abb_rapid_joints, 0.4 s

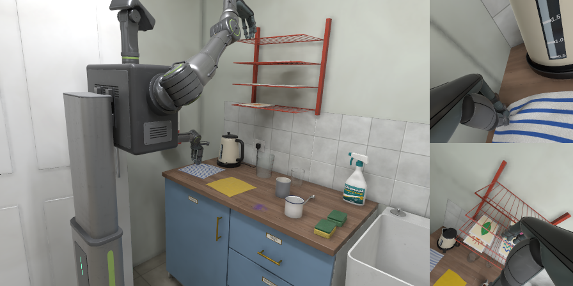R joints 121 7 36 13 -115 26, 708 34 1715, 0 0 -100, 100 0 0, 114, tips 18 -13 147, 25 124 148, 5 125 149, -15 125 145, -33 123 122. L joints 41 19 43 -6 -55 41, 816 456 879, -1 4 -100, -82 -58 -1, 0, tips 17 -45 150, 25 -57 148, 5 -57 149, -15 -57 145, -32 -60 130. Torso joints 915. Camera -463 -955 1497, 69 68 -24, 71 -71 3
T_ROB_R: MoveAbsJ [121.1,7.4,35.6,13.5,-115.4,26.4], vmax, fine, tool0;
T_ROB_R: g_MoveTo 114.2;
T_ROB_R: Set_thumb [17.7,-12.6,147.0];
T_ROB_R: Set_index [25.1,124.1,148.4];
T_ROB_R: Set_middle [4.7,124.6,149.1];
T_ROB_R: Set_ring [-14.9,125.1,144.7];
T_ROB_R: Set_little [-33.4,122.9,122.4];
T_ROB_L: MoveAbsJ [41.2,19.3,43.2,-6.3,-55.2,40.5], vmax, fine, tool0;
T_ROB_L: g_MoveTo 0.0;
T_ROB_L: Set_thumb [16.6,-45.3,150.0];
T_ROB_L: Set_index [24.9,-56.8,148.5];
T_ROB_L: Set_middle [5.0,-57.1,149.2];
T_ROB_L: Set_ring [-14.8,-57.0,145.0];
T_ROB_L: Set_little [-32.4,-59.8,130.3];
Set_torso [914.6];

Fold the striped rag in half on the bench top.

T_ROB_R: MoveAbsJ [121.2,7.4,35.2,13.5,-115.2,26.3], vmax, fine, tool0;
T_ROB_L: MoveAbsJ [41.0,19.2,42.9,-6.9,-54.6,40.8], vmax, fine, tool0;
T_ROB_L: Set_thumb [19.6,-67.3,142.0];
T_ROB_L: Set_index [23.9,-48.8,145.5];
T_ROB_L: Set_middle [5.0,-53.1,147.2];
T_ROB_L: Set_ring [-14.8,-56.9,145.0];
T_ROB_L: Set_little [-32.4,-60.6,130.3];
